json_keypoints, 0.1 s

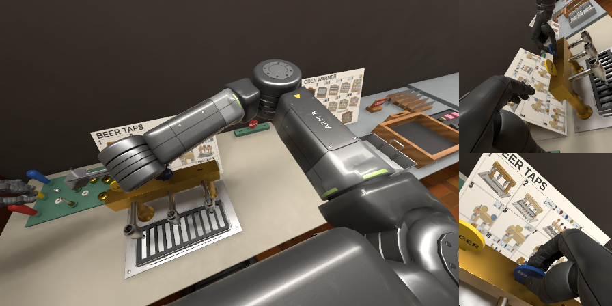R 376 77 237, 5 -2 -100, 100 -2 5, 0, tips 15 38 124, 23 53 125, 5 53 125, -10 43 56, -22 42 51. L 345 399 273, 12 -32 -94, -32 88 -34, 96, tips 15 12 123, 21 -106 124, 4 -106 125, -13 -107 122, -28 -104 102. Base. Head -20 49. Camera 76 -23 624, 60 -23 -77, -34 -94 1
{"right": {"points": [369.6, 78.9, 356.5, 365.8, 77.1, 236.1, 385.7, 76.8, 237.2], "thumb": [15.1, 38.0, 123.8], "index": [23.3, 52.5, 125.2], "middle": [5.4, 52.9, 125.0], "ring": [-10.2, 42.9, 55.9], "little": [-21.8, 41.5, 50.7]}, "left": {"points": [331.0, 437.7, 385.6, 326.4, 450.1, 253.0, 363.8, 347.8, 292.9], "thumb": [15.0, 12.0, 123.1], "index": [21.1, -105.7, 124.2], "middle": [4.0, -106.2, 125.3], "ring": [-12.5, -106.9, 121.5], "little": [-28.1, -104.4, 102.2]}, "base": [0.0, 0.0, 0.000], "head": [-0.350, 0.852]}

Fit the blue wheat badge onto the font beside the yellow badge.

{"right": {"points": [369.6, 79.1, 356.7, 365.2, 77.3, 236.4, 386.1, 76.9, 237.4], "thumb": [14.9, 36.9, 123.8], "index": [23.2, 53.6, 125.1], "middle": [5.6, 54.0, 125.1], "ring": [-10.6, 42.4, 55.7], "little": [-21.1, 40.7, 51.2]}, "left": {"points": [331.1, 437.6, 385.7, 326.5, 450.1, 253.0, 363.9, 347.7, 292.8]}, "base": [-0.2, 0.0, 0.000], "head": [-0.350, 0.850]}
